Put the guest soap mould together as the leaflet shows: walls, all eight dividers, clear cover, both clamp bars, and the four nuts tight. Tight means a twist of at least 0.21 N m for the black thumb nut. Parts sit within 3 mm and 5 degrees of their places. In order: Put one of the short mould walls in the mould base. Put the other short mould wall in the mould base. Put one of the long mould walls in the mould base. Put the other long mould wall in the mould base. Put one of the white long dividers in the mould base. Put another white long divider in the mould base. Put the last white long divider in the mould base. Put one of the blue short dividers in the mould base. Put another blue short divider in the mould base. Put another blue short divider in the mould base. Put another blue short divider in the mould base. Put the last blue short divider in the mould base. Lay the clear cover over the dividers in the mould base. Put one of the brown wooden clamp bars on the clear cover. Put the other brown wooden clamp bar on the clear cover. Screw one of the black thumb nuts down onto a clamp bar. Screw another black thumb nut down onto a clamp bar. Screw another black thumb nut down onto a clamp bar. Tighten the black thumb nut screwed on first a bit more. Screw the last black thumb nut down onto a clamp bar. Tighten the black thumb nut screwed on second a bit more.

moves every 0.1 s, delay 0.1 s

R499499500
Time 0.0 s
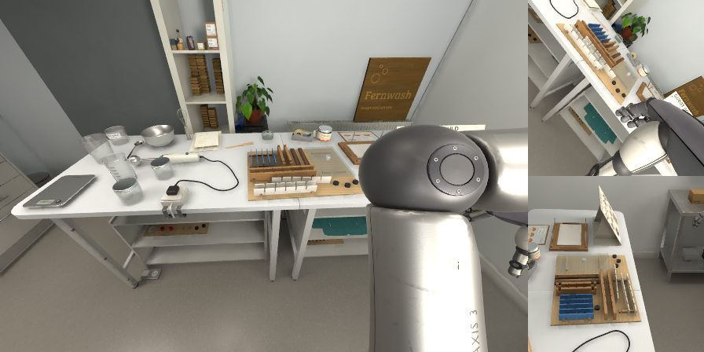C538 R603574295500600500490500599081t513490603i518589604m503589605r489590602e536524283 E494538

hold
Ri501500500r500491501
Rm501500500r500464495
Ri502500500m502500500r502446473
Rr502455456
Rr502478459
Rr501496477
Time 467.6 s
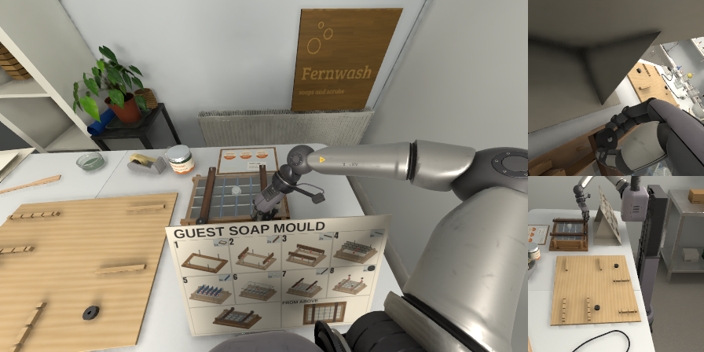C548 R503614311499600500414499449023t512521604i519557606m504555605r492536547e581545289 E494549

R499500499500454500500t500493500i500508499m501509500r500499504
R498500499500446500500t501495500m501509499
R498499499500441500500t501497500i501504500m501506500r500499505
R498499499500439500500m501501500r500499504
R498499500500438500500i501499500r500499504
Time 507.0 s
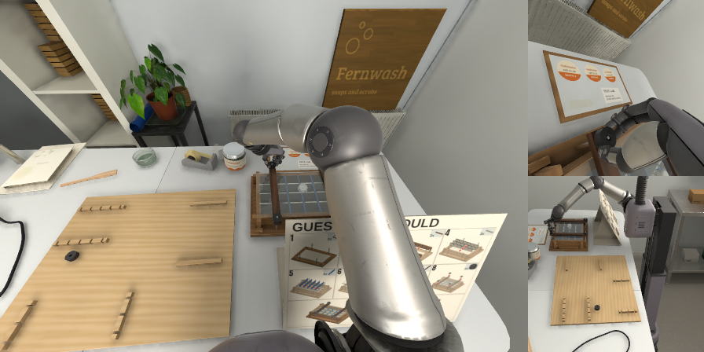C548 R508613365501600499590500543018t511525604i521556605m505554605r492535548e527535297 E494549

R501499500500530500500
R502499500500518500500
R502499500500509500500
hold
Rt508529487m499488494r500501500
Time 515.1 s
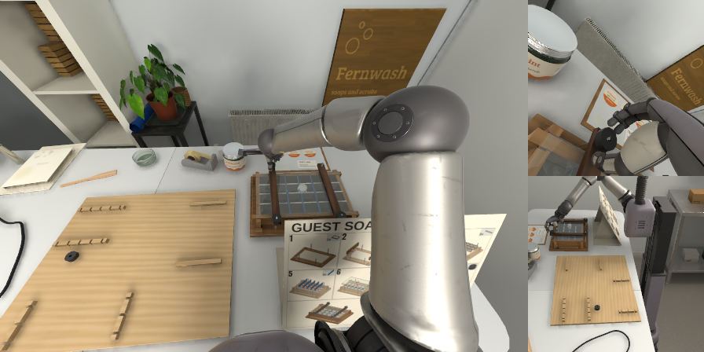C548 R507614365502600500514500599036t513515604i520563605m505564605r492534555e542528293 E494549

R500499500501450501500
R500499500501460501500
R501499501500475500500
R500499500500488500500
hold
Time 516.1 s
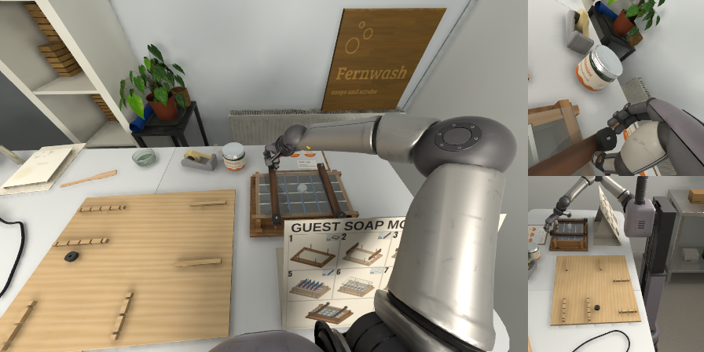C548 R507613365500600501453500588034t513516604i520562605m505563605r492534555e564537294 E494549

Rt500504500i500496500m500496500
Rt500503500i500496500m500496500
Rt500503500i500496500m500496500
Rt500503500i500501500m500496500
Rt500503500m500495500
Ri500498500m500499500
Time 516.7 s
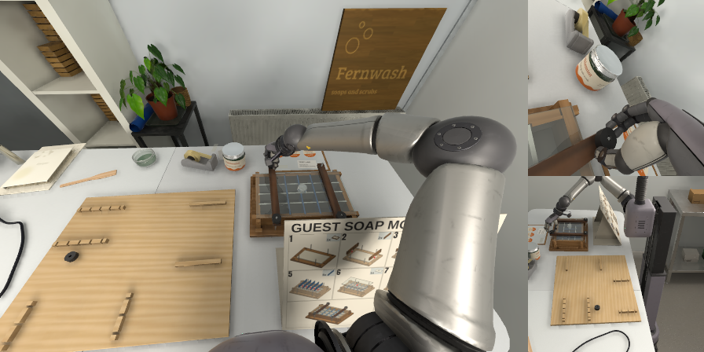C548 R507613365500600500453500588023t513522604i520558605m505556605r492534555e564537294 E494549

Rt501514496i499491498m500494497r500500498
Rt501517495i499490498m500492496
Rt501513496i499492498m500493497r500500497
Rt501516495i499491498m500492497
Rt501518493i499490497m500491496r500500498
R499499499500501500500t501519493i498489497r500500498
R498499499500507500500t502521493i498488497m500489496r500500498
R498499499500514500500r500500498
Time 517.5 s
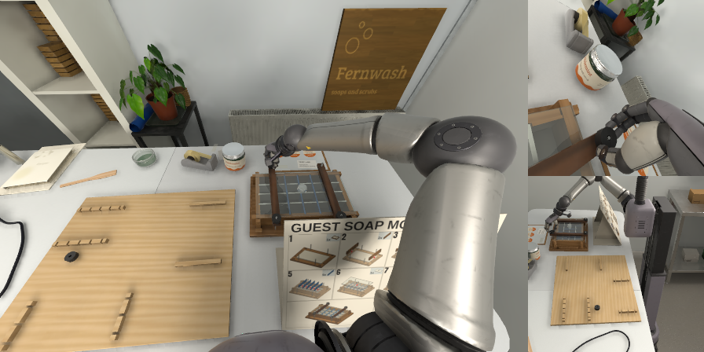C548 R507613365500600500453500589020t513524604i520557605m505555605r492534551e564537294 E494549

R498499498500526500500t502522492i499487496r500500498
R499499498500536500500m499488495r500500498
R499499499500548499500t504524491i498487496r500501498e442476494
R499499499500558499500t506527489i497486496m499486494
R499499499500564499500t506528488i497485495
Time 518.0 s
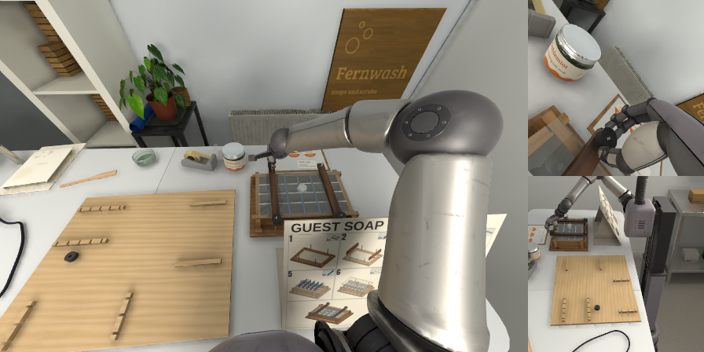C548 R507613365500600499499501600019t511524604i521556605m504554605r492534548e550529292 E494549

R499499500501566500500r500501499
R500499500501567500500e450519510
R500500500500566500500
R500500499500561499500
R500500499500552500500
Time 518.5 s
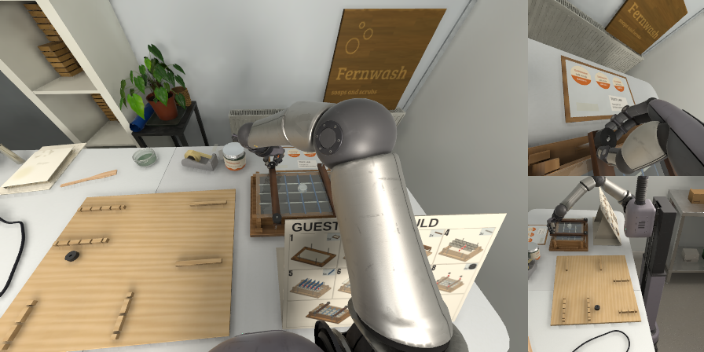C548 R508613365500600500582500558018t511524604i520555605m504553604r492536547e528532295 E494549

R500500499500541500500
R500500500500530500500
R500500500499519500500t507529488r500501500
hold
hold
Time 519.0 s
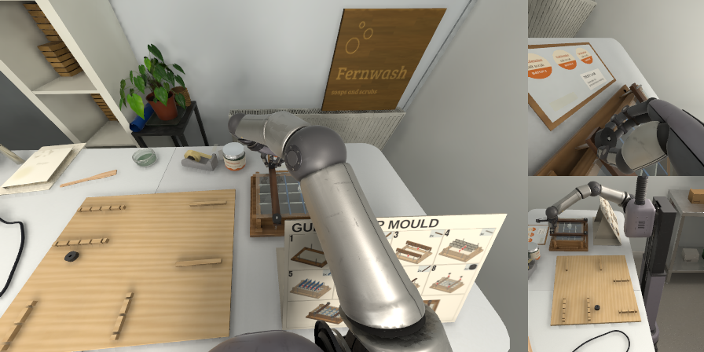C548 R507613365501600499599499510018t511524604i520555605m504553604r492536547e520544300 E494549

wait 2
Rt503517495i499492498m501493498
R501500500500499500500t500502500i500499500m500499500
R500500500500493500500t500499500i500501500m500501500
R500500500500486500500t500498500i500503500m499503500
R500500500500475500500t500497500i500504500m500504500e508477490
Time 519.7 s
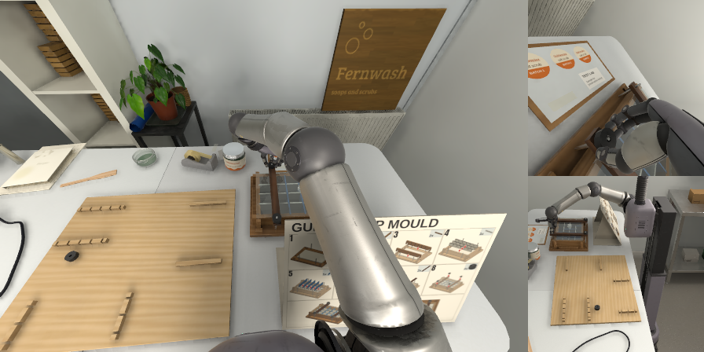C548 R508613365501600499599499511021t511522605i520556605m504554605r492537547e520545300 E494549

R500499499500466500500t500493500i500507500m500508500r500499502
R500498499500455500500t501492500m501509500r500498505
R500498498500447501500t501495500i499503500m501506500r500498505
R500498498500442501500t501499500r500498505
R500499498500440501500r500499504e538476487
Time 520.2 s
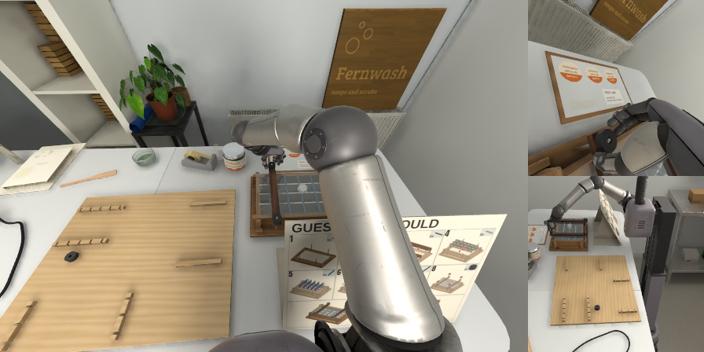C548 R508614365501600499581499559037t512514604i520564605m504564605r492535551e526534295 E494549

R499499499500440500500
R499500499500440500500r500500502
R499499499500441501500
R499499499500443501500
R500499499500451501500
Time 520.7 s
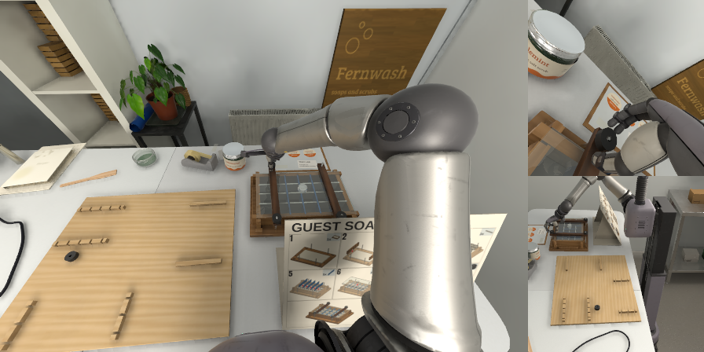C548 R507613365501600500505500600036t513515604i520563605m505564605r492534555e545527292 E494549

R500499500501461500500
R500499500501475500500
hold
hold
hold
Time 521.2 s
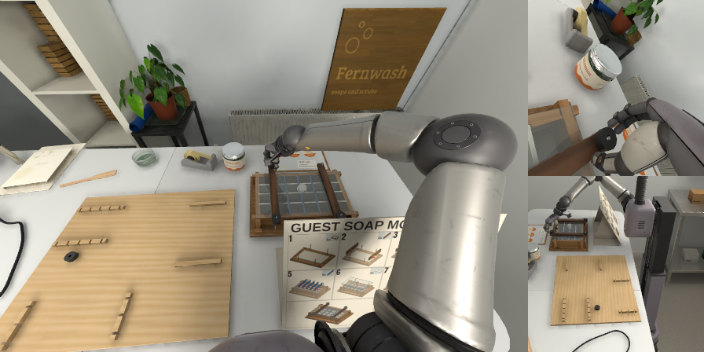C548 R507613365501600501453500588036t513515604i520563605m505564605r492534555e563537294 E494549

R499500499
hold
hold
R499500499t500505500i500495500m500495500
hold
R499500499t500505500i500495500
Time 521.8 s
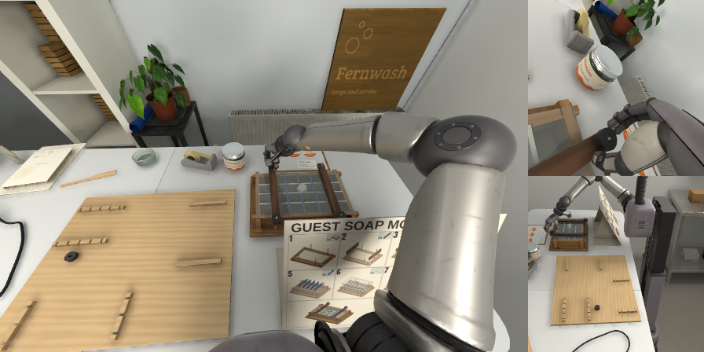C548 R507613365501600501453500588032t513517605i520561605m505562605r492534555e564537294 E494549

R499500499t500504500i500495500m500495500
Rt500504500i500495500
R499500499500501500500t500504500i500499500m500496500
R499500499500507500500t500499500m500495500
R499500498499516500500t501511497i499493498m500496498r500500499e477482497
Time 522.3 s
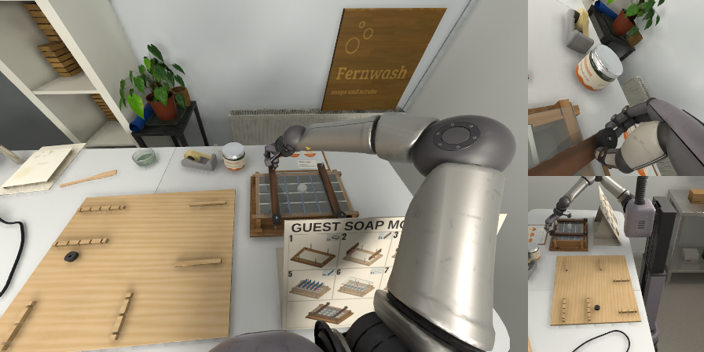C548 R507614365501600501453500588023t513521605i520557606m505557605r492534555e564537294 E494549

R499499498499527500500t502522493i499487496m500491496r500500498
R499499498500537500500t503531487i498483494m500486493
R499499499500549499500t503529488r500500497
R500499499501559499500i497484495m499485494
R500498500501565499500r500500498e440499501
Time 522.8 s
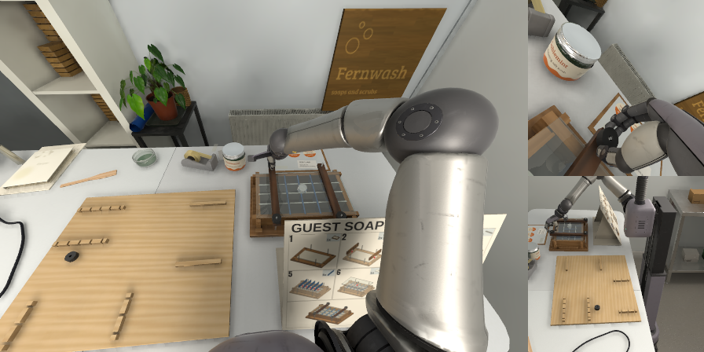C548 R507614365501600499492501600019t512524604i520555605m506556605r492534553e549528292 E494549

R500499500501567500500t504528488r500500498
R501499500501567500500r500500498
R501499499500565500500
R501499499500559500500t503529487r500500498
R500499498500551500500e473534514
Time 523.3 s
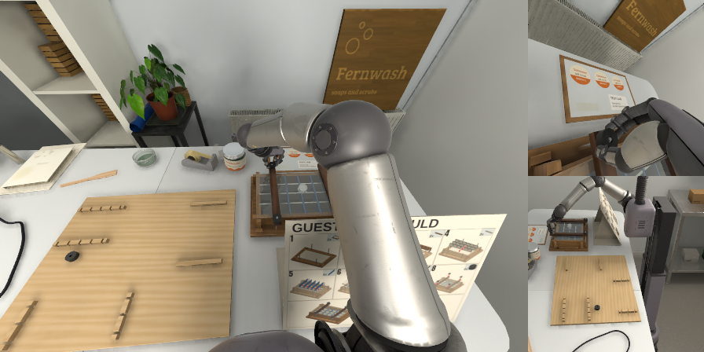C548 R508614365500600500583500556019t514523604i519554605m504554605r492534550e527533295 E494549

R500499498500539500500
R500499498500529500500m501487494r500501499
R500499498500517500500
hold
hold
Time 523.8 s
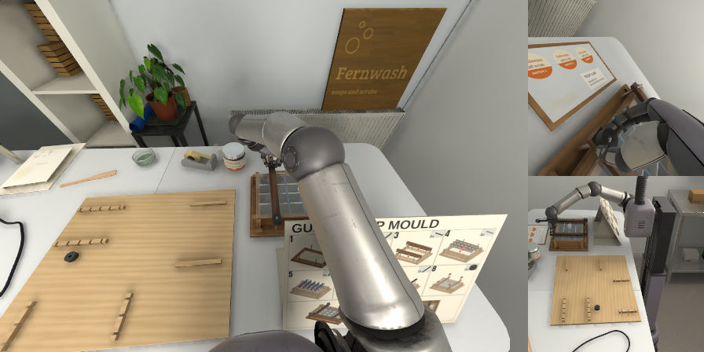C548 R507614365500600499600500510019t513523604i519555605m505555605r492535548e519544299 E494549

Rt502529487r500501499
hold
Rt501523492i499488496m499490496
Rt500508498i500496499m500496499
R500499498500499500500t500499500i500501500m500501500r500499501
R500499499500494500500t500498500i499502500m500502500
R500499499500486500500t500497500i499503500m500503500
R500499499500475500500t500497500i499504500m500504500
